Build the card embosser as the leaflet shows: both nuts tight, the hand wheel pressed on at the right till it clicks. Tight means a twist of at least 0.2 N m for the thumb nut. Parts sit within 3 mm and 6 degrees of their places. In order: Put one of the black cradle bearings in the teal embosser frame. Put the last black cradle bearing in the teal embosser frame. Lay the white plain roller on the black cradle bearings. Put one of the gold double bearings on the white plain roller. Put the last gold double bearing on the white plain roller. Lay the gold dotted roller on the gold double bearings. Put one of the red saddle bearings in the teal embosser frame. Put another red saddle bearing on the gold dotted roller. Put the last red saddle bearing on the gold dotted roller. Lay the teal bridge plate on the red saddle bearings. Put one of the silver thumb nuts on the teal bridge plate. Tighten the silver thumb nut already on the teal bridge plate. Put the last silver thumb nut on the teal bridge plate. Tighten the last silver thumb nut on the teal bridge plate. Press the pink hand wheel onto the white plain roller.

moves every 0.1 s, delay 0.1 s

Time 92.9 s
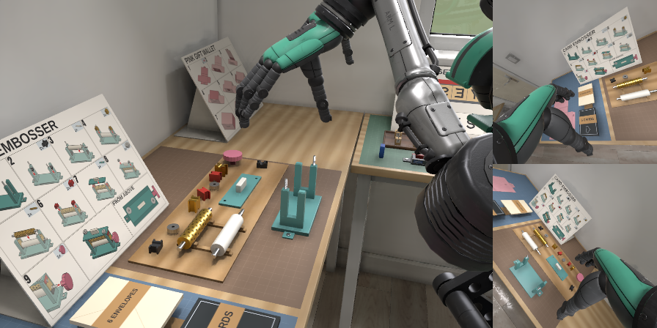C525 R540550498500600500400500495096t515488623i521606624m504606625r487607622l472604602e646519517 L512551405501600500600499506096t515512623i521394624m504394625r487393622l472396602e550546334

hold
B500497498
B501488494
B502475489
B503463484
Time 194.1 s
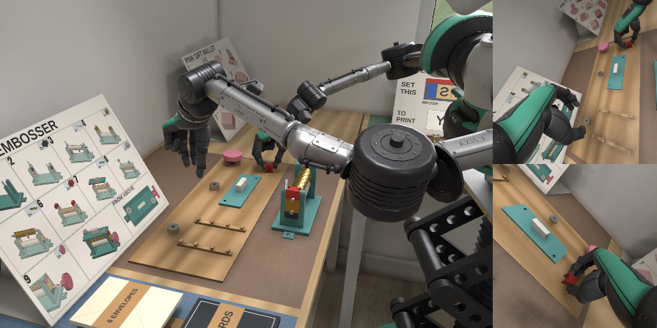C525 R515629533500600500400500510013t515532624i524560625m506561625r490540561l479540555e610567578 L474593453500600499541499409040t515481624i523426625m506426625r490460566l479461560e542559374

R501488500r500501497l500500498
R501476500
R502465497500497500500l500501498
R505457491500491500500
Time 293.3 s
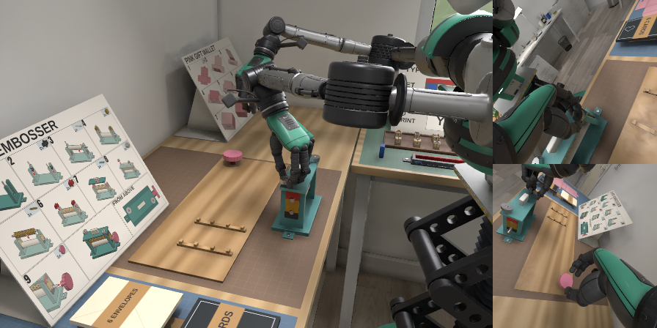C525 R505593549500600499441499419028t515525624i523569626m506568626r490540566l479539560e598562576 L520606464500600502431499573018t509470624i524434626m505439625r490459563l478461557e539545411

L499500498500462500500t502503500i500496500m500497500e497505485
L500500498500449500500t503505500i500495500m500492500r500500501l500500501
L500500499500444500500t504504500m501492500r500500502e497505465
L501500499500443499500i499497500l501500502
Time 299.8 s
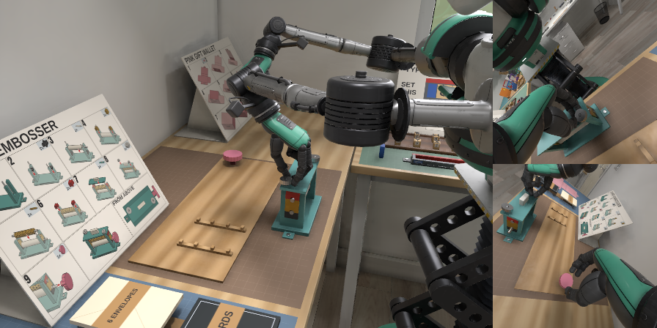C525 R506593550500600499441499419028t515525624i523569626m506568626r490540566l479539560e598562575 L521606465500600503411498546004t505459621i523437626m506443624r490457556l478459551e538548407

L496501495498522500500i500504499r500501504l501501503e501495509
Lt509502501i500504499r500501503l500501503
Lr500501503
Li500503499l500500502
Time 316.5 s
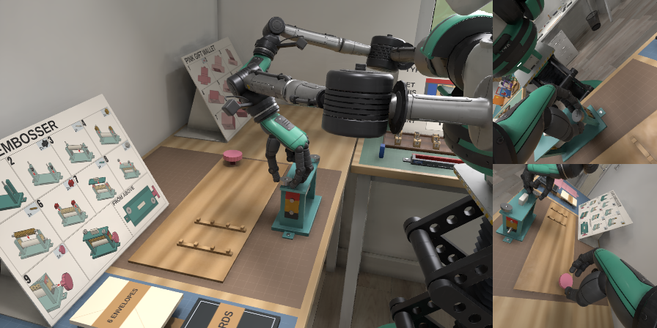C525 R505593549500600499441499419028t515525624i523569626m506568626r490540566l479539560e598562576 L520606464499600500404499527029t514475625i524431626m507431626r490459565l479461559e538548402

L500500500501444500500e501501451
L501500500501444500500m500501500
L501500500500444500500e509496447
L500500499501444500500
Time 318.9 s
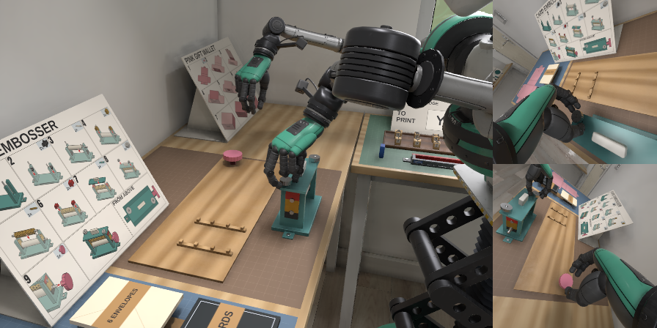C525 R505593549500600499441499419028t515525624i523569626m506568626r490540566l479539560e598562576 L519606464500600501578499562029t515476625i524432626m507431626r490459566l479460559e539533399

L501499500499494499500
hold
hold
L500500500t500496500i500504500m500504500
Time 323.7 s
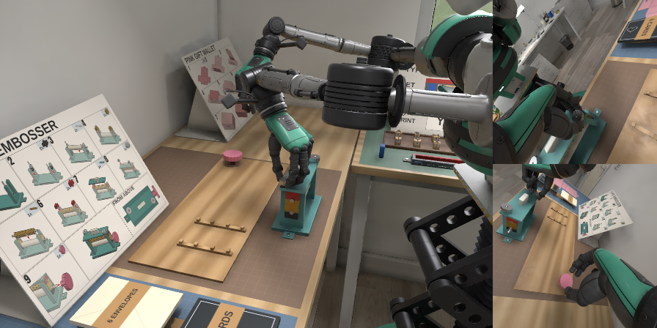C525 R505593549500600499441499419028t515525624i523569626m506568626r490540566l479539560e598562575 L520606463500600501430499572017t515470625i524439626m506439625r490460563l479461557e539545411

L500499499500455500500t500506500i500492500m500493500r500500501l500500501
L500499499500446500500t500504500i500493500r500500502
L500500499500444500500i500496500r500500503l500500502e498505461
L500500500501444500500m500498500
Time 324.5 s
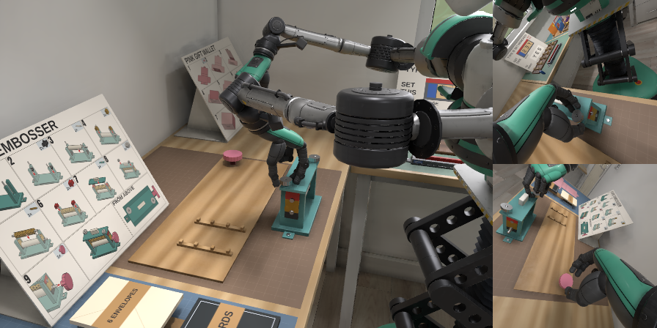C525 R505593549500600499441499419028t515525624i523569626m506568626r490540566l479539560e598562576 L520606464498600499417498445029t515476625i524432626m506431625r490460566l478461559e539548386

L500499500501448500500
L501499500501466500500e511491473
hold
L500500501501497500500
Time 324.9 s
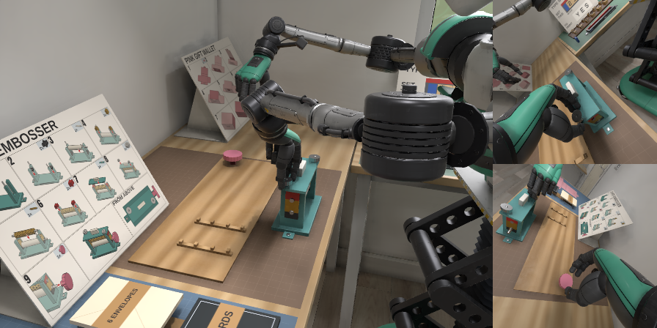C525 R505593549500600499441499419028t515525624i523569626m506568626r490540566l479539560e598562576 L520606464499600499462499408030t515476625i524431626m506431625r490460566l479461559e544543369

hold
L500500500
Lt500493500i500506500m500505500
hold
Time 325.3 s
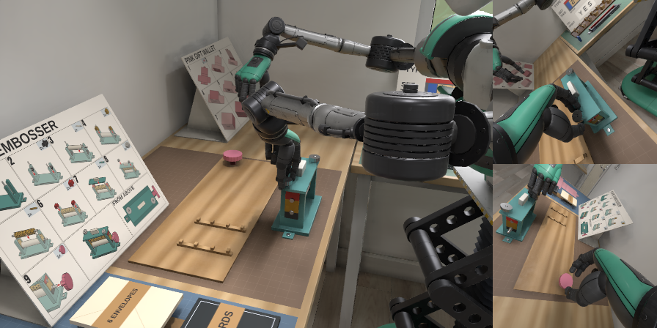C525 R505593549500600499441499419028t515525624i523569626m506568626r490540566l479539560e598562576 L520606464499600499462499407028t515475625i524432626m506432625r490460566l478461560e544544369

Li500506500
Lt501499499i500506499m500505500
Li500502499m500505500
Lt501496499i499503499m499500500
Lt501482496i498507498m499504498r500500499l500500499
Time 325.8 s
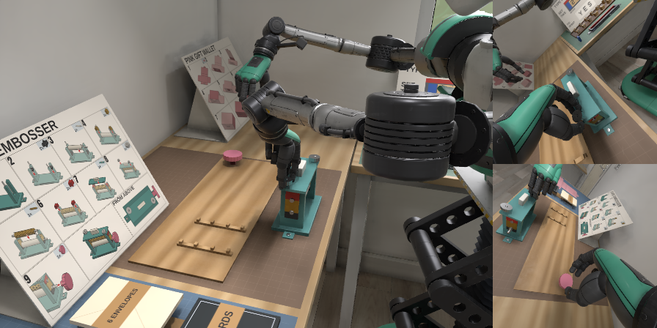C525 R505593549500600499441499419028t515525624i523569626m506568626r490540566l479539560e598562576 L520606464499600499462499407021t515473625i524437626m507438626r490460566l479461560e544544369

Lt503470490i498513496m499509495r500500497l501500497
Li498514496m500510495
Li498514495m500509496r500500497
Lt505475490i497515494m500509496r500500497l500500498
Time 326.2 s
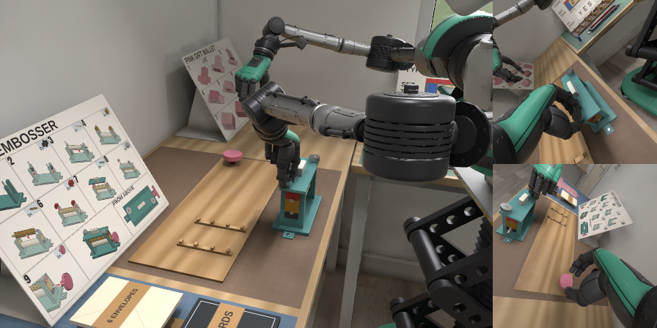C525 R505593549500600499441499419028t515525624i523569626m506568626r490540566l479539560e598562575 L520606463499600499462499407010t513465623i524440625m506442623r491460563l479461557e544544369

Lt506473489i496516494m500509497l500500498
Lt507470486i496517493m500510496r500500497l500500498
Lm500509496r500500497l500499498
Ll500499498
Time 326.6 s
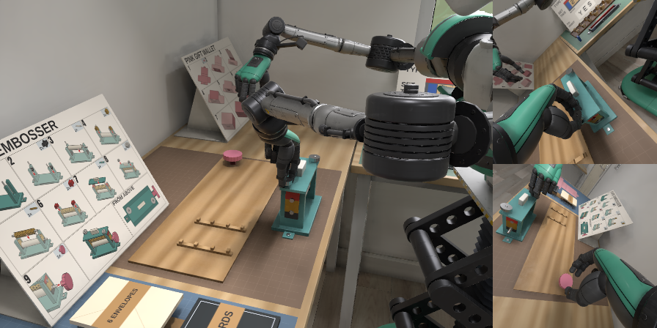C525 R505593549500600499441499419028t515525624i523569626m506568626r490540566l479539560e598562576 L520606463499600499462499407009t512465623i524441625m506443623r491460560l479461555e544544369

Lr499499498l500499498
hold
hold
L502499501500504500500r500499499l500499498
L502500501500512500500
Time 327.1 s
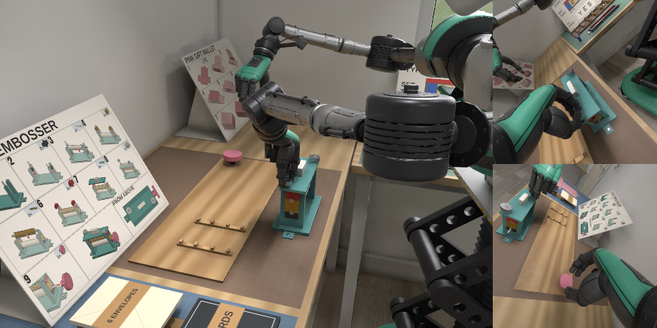C525 R505593549500600499441499419028t515525624i523569626m506568626r490540566l479539560e598562576 L520606463499600499462499408008t513465623i524440625m506443623r490459557l479459553e544544369

L502500501500519500500
L502500501500523500500t507470486r500499499e493505518
L502500501500524500500
L503500501500524500500
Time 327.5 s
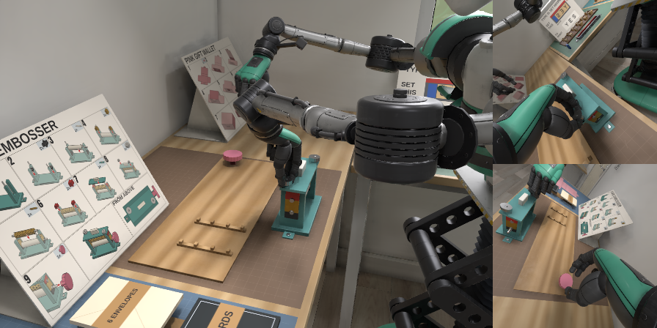C525 R505593549500600499441499419028t515525624i523569626m506568626r490540566l479539560e598562576 L519606463499600500440499420008t515465624i524440625m506444623r490458556l479459551e541546375

L503500500500519500500
Lt503467484i497519493m499511495
hold
hold
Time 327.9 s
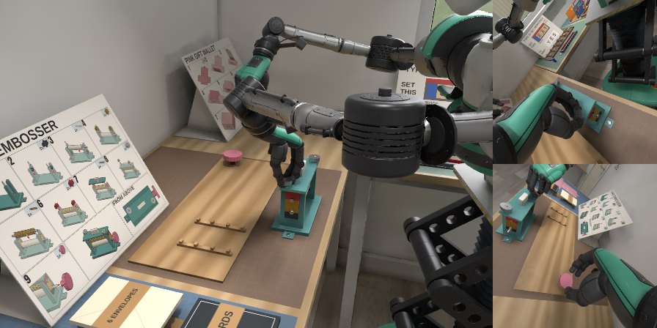C525 R505593549500600499441499419028t515525624i523569626m506568626r490540566l479539560e598562576 L519606464499600500425499434008t516465624i524440625m505444623r490457556l478459551e540548379

L504500500500501499500l500499500
Lt505468485i495521492
Lt506468485m501508496
hold
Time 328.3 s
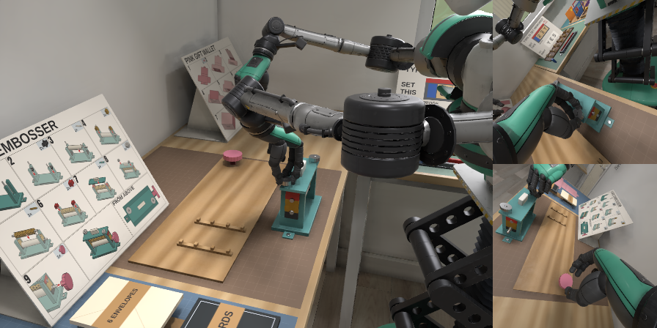C525 R505594549500600499441499419028t515525624i523569626m506568626r490540566l479539560e598562575 L519606463499600500425499434003t511462623i526439626m504449621r490457556l478458551e540548379

L505501501500502500500t508468485i494521491
L506501500499510500500i493523491m500505497
L505503498499516500500i494523491e497500513
L504506497499514499500m500506497
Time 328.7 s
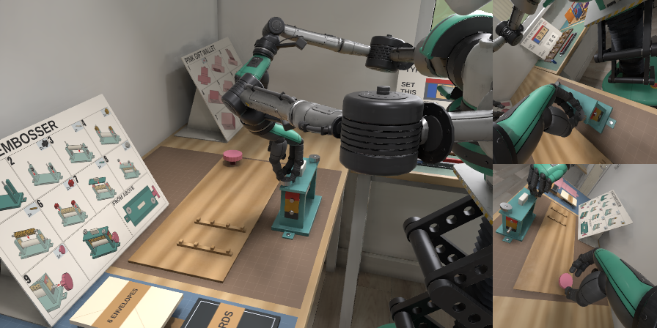C525 R505593550500600499441499419028t515525624i523569626m506568626r490540566l479539560e598562576 L519605464498600501422499438000t508457621i525439626m505451620r490457556l478458551e540547381

hold
hold
hold
L502504497
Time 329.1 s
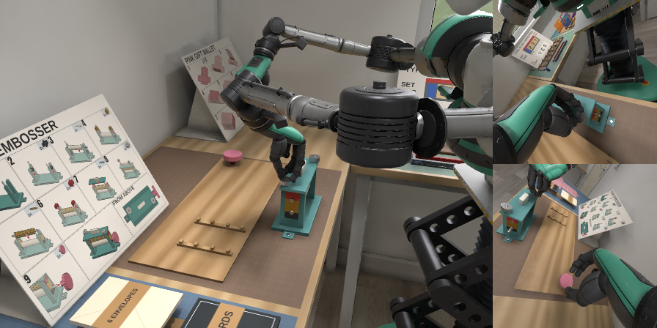C525 R505593549500600499441499419028t515525624i523569626m506568626r490540566l479539560e598562576 L520605465498600501415499447000t507458621i527443626m504451620r490457556l478458551e539547384

L502500497
L502497497
L501494496t512471486i494516493
L501493496
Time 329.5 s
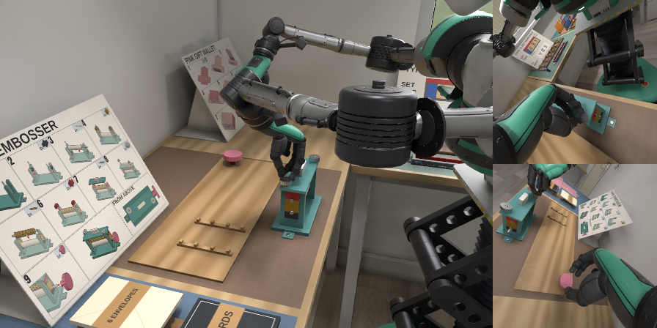C525 R505593550500600499441499419028t515525624i523569626m506568626r490540566l479539560e598562576 L521603464500600500415500448000t513451620i526448625m504450621r490457556l478458551e539547384

L498492497t506479488
L499495499t503489494m501506498
hold
hold
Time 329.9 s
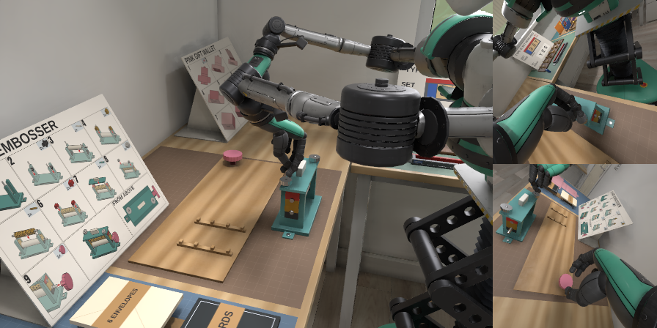C525 R505593549500600499441499419028t515525624i523569626m506568626r490540566l479539560e598562575 L520601463499600500415499448000t517441616i525453622m505454620r490457556l478458551e539546383

Lt502488493i495509496m500506497
hold
L500500500500491500500t501492495i496507497m499503498r500500501l500501501
L500500500500474500500t499508502i499497500m500492503r500501504l501502504e506495477
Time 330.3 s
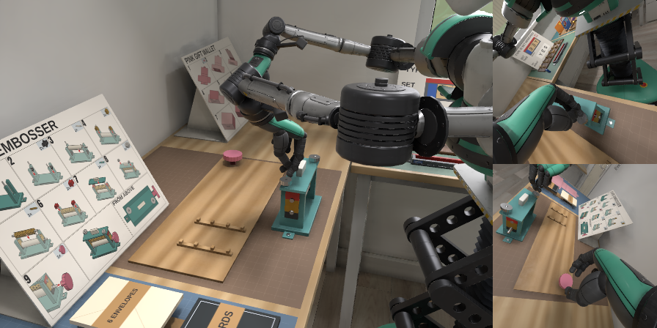C525 R505593549500600499441499419028t515525624i523569626m506568626r490540566l479539560e598562575 L520601464499600500417499444000t517442617i524451624m506457618r490457556l478458551e539546383

L500500499500460500500t498528507i500482502m501478506r500501505l500502506
L501499499500455500500t499533508i501478503m501476507r500503507l501502508
L501499500501464500500t499535509i501480503r500502507e512489471
L501499500501481500500i501481503r500501505
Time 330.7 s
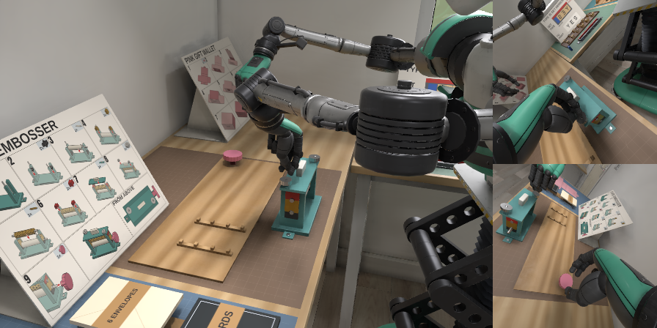C525 R505593549500600499441499419028t515525624i523569626m506568626r490540566l479539560e598562575 L520601464499600499453499412000t516443615i523446623m505454615r490460562l479460558e542544372

L500502500m501479508r500500502
L500506500i499497500r500500501
L500509500
L501509500
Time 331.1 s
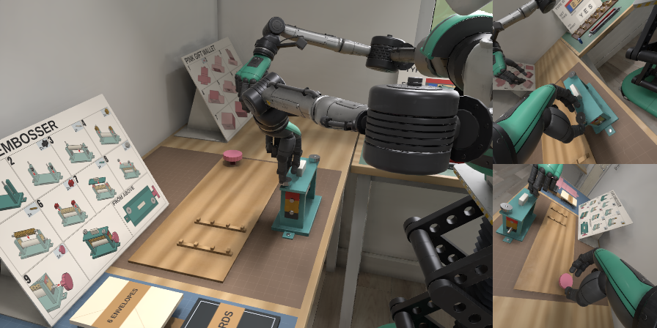C525 R505593549500600499441499419028t515525624i523569626m506568626r490540566l479539560e598562576 L520603464500600499462499408033t515477625i524429625m506430625r490460566l479461560e544542369

L501508500m500499500
L501506499
L500504499
hold
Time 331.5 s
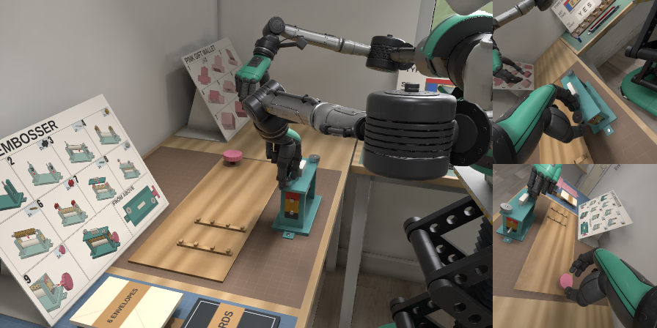C525 R505593549500600499441499419028t515525624i523569626m506568626r490540566l479539560e598562575 L520606464499600499462499408034t515478625i523429626m506429625r490460566l479461560e544543369

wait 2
Lt500494500i500506500m500505500
L501500500
Lt500494500i500506500m500505500
Lt500494500i500506500m500506500
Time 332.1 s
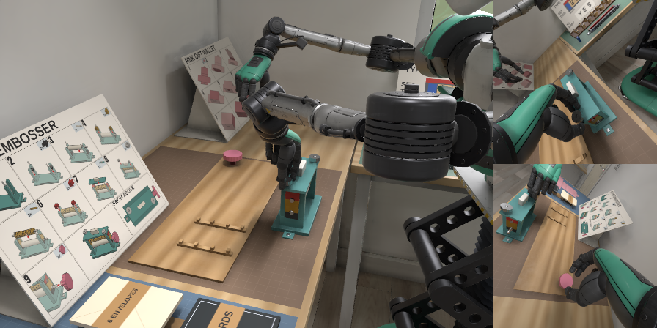C525 R505593549500600499441499419028t515525624i523569626m506568626r490540566l479539560e598562576 L520606464499600499462499408025t515473625i523434626m506433626r490460566l479461560e544544369

Lt500499500i500506500m500506500
Li500506500m500506500
Lt501492498i500504499m500503499
L500500500t502478493i499510496m499509496r500499498l500500498
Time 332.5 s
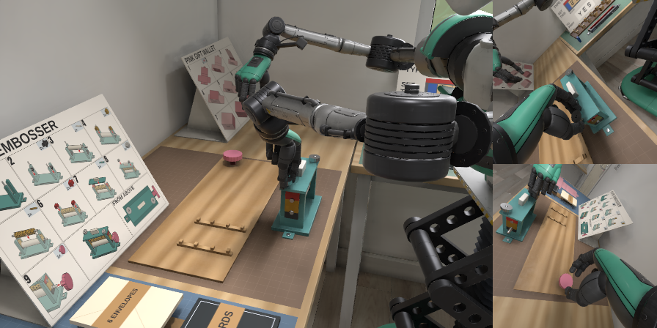C525 R505593549500600499441499419028t515525624i523569626m506568626r490540566l479539560e598562575 L520606464499600500462499408018t515472625i524439626m506438626r490460566l479461560e544544369

Lt504466486i497515493m499514492r500500497
Lt504464484i497517493m499516492l500500497
Lr500500497
Lt504466485r500500497l500500498
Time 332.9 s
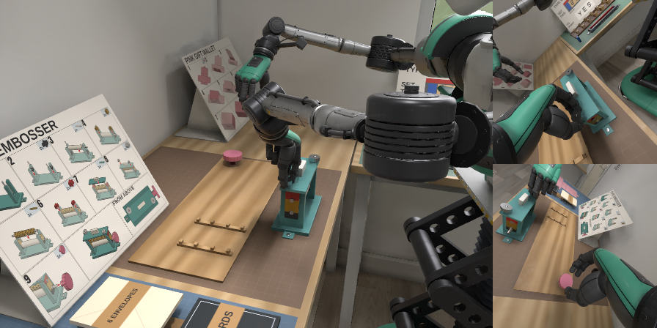C525 R505593549500600499441499419028t515525624i523569626m506568626r490540566l479539560e598562575 L520606463500600499462499408012t515468624i524441625m506440624r490460564l479461558e544544369

Ll500500498
Lr500500497l500499498
hold
Lm500514493r500499497l500499498
hold
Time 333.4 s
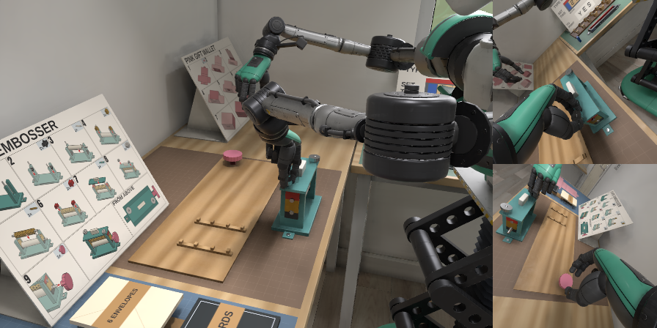C525 R505593549500600499441499419028t515525624i523569626m506568626r490540566l479539560e598562575 L520606463499600499462499408012t515468624i525442625m506440624r490460559l479460554e544544369

hold
L501499500500504500500t504466484m498514493r500499498l500499498
L501499500500511500500
L501499500500519500500
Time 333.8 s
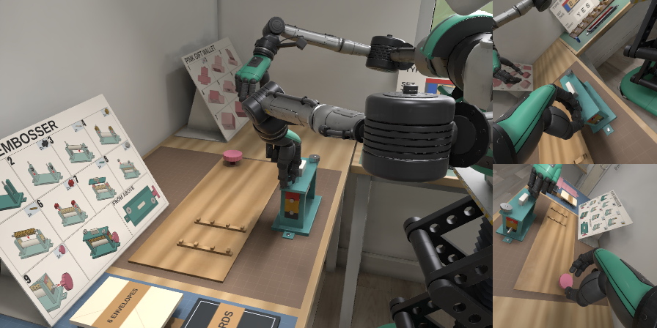C525 R505593549500600499441499419028t515525624i523569626m506568626r490540566l479539560e598562576 L520606463499600499456499410012t515468624i525441625m506440624r490458557l479459552e543545370

L500499501500523500500r500499499e493505518
L499500501500524500500
L500500502500524500500
L500500502500519500500t500469486l500500499
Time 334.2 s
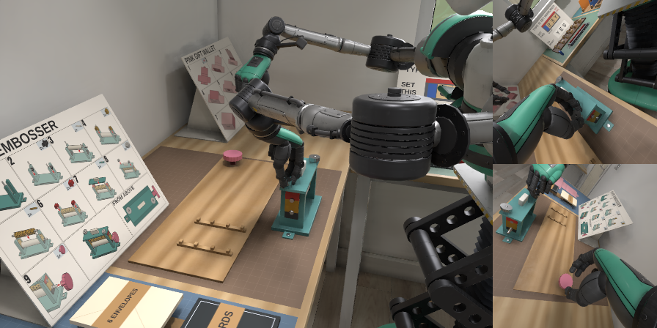C525 R505593549500600499441499419028t515525624i523569626m506568626r490540566l479539560e598562575 L520606463499600500433499426008t519465623i525443625m505442624r490458556l479458551e541546375

Lt498471486i496515493
hold
Lt495471486
hold
L500499501500502500500
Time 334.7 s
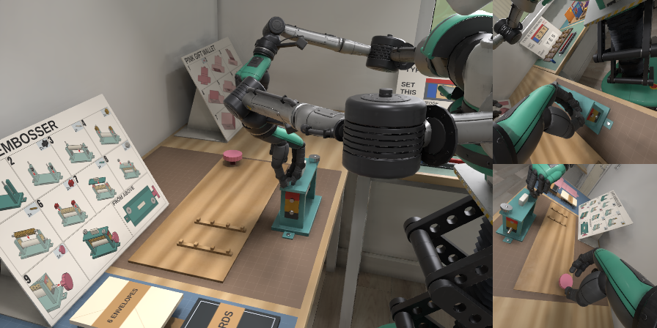C525 R505593549500600499441499419028t515525624i523569626m506568626r490540566l479539560e598562575 L520606463499600500424499435007t520464623i524443624m505442623r490457556l479458551e540548379

L500499502500509500500
L500499502500515500500t494471486e496499515
L500499502500513500500
hold
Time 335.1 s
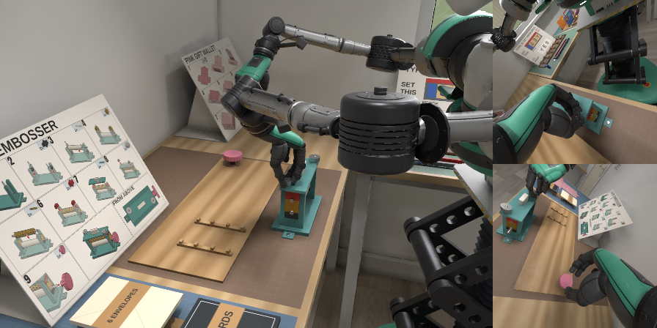C525 R505593549500600499441499419028t515525624i523569626m506568626r490540566l479539560e598562576 L520606463500600500415500447007t521464623i524443625m504443623r490457556l479458551e539548383

Lt492471486m501511495
hold
hold
L500499502500512501500t491471486
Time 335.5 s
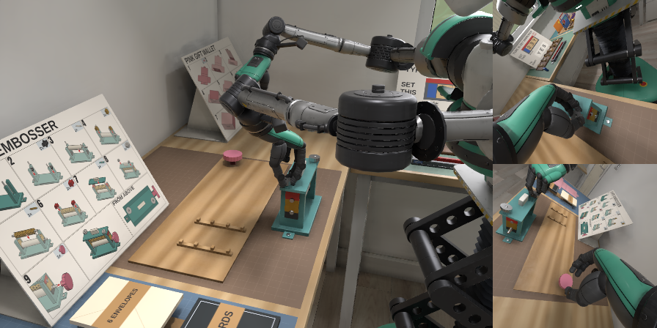C525 R505593549500600499441499419028t515525624i523569626m506568626r490540566l479539560e598562576 L520606463500600500415500447007t520464623i524443625m505442624r490457556l479458551e539548384

L500499502500522501500
L500499502500518500500t490471485
L501499502500508500500
hold
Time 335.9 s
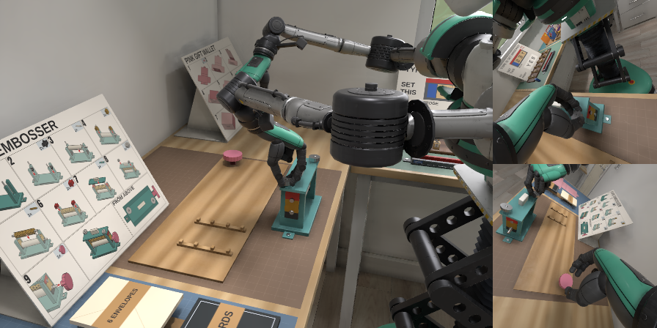C525 R505593549500600499441499419028t515525624i523569626m506568626r490540566l479539560e598562576 L520606463499600500406499465007t520464623i524442625m505442624r490457556l479458551e538549389

Lt489471485
hold
L500499502500509500500e499497510
L500500502500524500500
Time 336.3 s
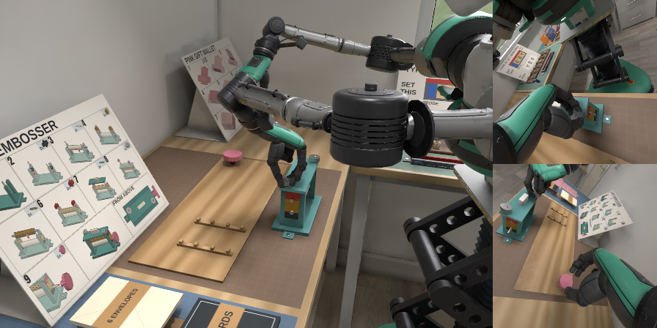C525 R505593549500600499441499419028t515525624i523569626m506568626r490540566l479539560e598562576 L520606463499600500405499469008t517465623i524443624m505441624r490457556l479458551e538548390

L501499503500527500500t491471486i497514494
L501499503500517500500
hold
hold
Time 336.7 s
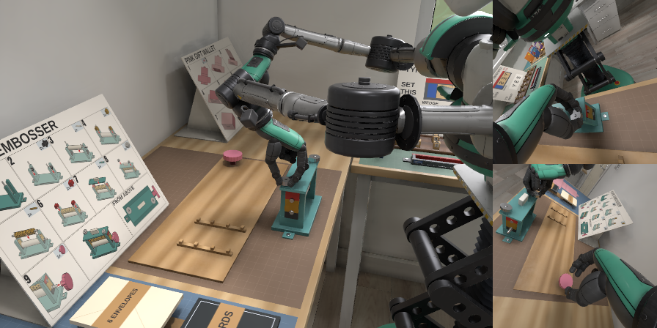C525 R505593549500600499441499419028t515525624i523569626m506568626r490540566l479539560e598562576 L520606463499600501400500493008t516465623i524443624m505440625r490457556l479458551e538548396

hold
L501500503500509500500
L501500503500515500500
L501500503500513500500
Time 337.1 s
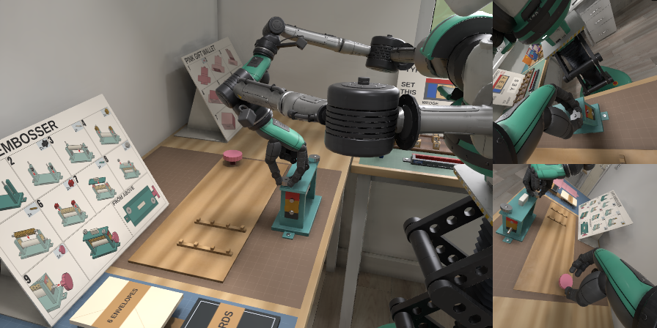C525 R505593549500600499441499419028t515525624i523569626m506568626r490540566l479539560e598562576 L520606463500600501400500503008t515465623i523443624m505440625r490457556l479458551e538549398

Le500496507
hold
hold
hold
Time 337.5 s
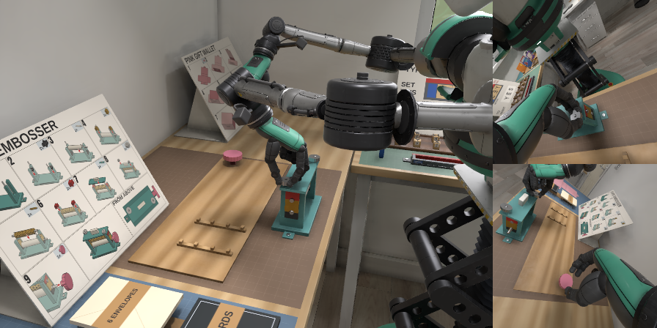C525 R505593549500600499441499419028t515525624i523569626m506568626r490540566l479539560e598562576 L520606463500600501400500507008t515465623i523443624m505440625r490457556l479458551e538548400

L502500503500514501500
L502500503500527501500
L502499503500534500500
L502499503500533500500e503495521
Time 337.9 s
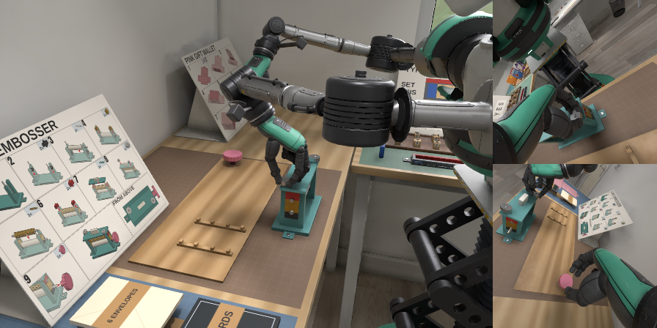C525 R505593549500600499441499419028t515525624i523569626m506568626r490540566l479539560e598562576 L519606463500600501406499534008t516465623i523443624m505440625r490457556l479458551e538548405

L502499502500522500500
L503499502
L503500502500503500500t491471486m500515493
hold
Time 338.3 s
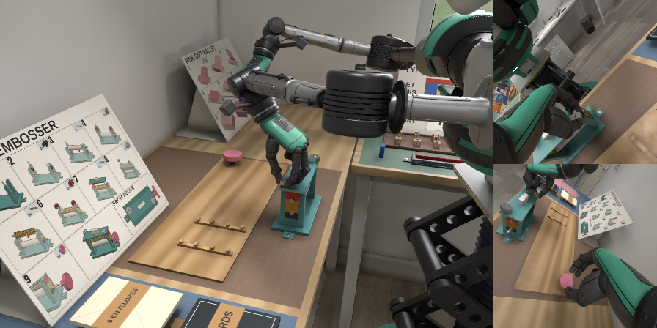C525 R505593549500600499441499419028t515525624i523569626m506568626r490540566l479539560e598562575 L519606463500600501414499551008t516465623i523443624m505440625r490457556l479458551e539547408

hold
L503499502500510500500
L503499502500517500500
L503499503500515500500i498512495
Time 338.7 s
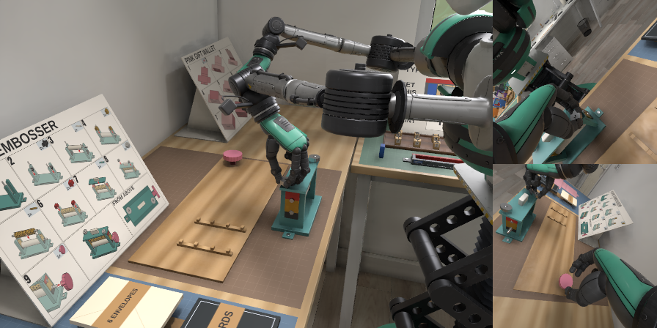C525 R505593549500600499441499419028t515525624i523569626m506568626r490540566l479539560e598562575 L519606462500600501420499560008t515465624i523445624m506440625r490457556l479458551e539546409

hold
hold
Li498509496m500516491
hold
L504499503500504500500
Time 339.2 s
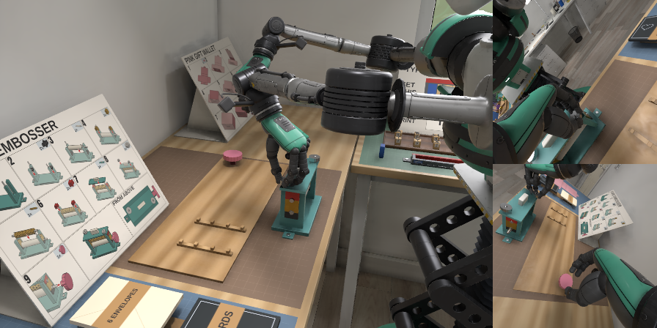C525 R505593549500600499441499419028t515525624i523569626m506568626r490540566l479539560e598562575 L519606463500600501423499564007t516465623i523446624m507439625r490457556l479458551e539546410

L504499503500509500500m498516492
L504499503500510500500
hold
Lm500517492
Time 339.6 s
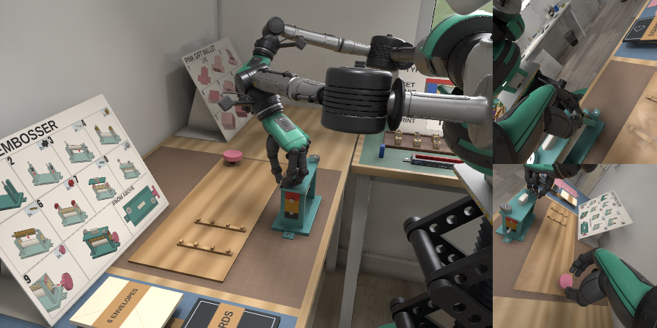C525 R505593549500600499441499419028t515525624i523569626m506568626r490540566l479539560e598562575 L519606463500600501428499569007t516464623i523446623m506439625r490457556l479458551e539546410

hold
hold
Lt495485494i499504498m499509496
Lt499500500i500501500m499500500
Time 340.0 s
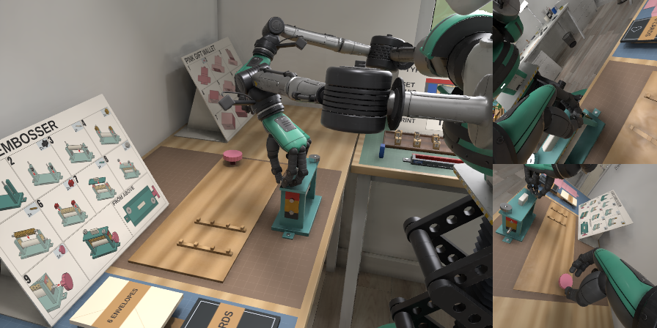C525 R505593549500600499441499419028t515525624i523569626m506568626r490540566l479539560e598562575 L519606463500600501429499570007t517464623i523446623m507439625r490457556l479458551e539546411

Lt499501500i500499500m499499500
Lt499501500i500499500m499498500
Lt498501499i499499499m499498499
Lt498501500i499498500m500497500
